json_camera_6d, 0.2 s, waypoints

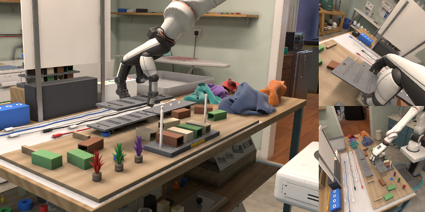R -68 -25 1127, -5 97 23, -79 -18 58, 79, tips 21 16 177, 34 116 178, 9 117 178, -14 61 79, -31 59 72. Base. Camera 1233, 3 -97 -23
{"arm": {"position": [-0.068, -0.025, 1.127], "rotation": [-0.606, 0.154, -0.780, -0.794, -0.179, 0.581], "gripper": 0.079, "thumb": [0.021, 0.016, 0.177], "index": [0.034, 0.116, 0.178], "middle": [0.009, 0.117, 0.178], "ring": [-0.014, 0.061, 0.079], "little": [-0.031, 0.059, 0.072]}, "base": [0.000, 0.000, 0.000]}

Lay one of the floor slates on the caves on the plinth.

{"arm": {"position": [-0.023, -0.044, 1.140], "rotation": [-0.607, 0.161, -0.778, -0.794, -0.165, 0.585], "gripper": 0.064, "thumb": [0.022, 0.038, 0.175], "index": [0.033, 0.104, 0.177], "middle": [0.009, 0.107, 0.176], "ring": [-0.014, 0.061, 0.079], "little": [-0.031, 0.059, 0.072]}, "base": [0.000, 0.000, 0.000]}
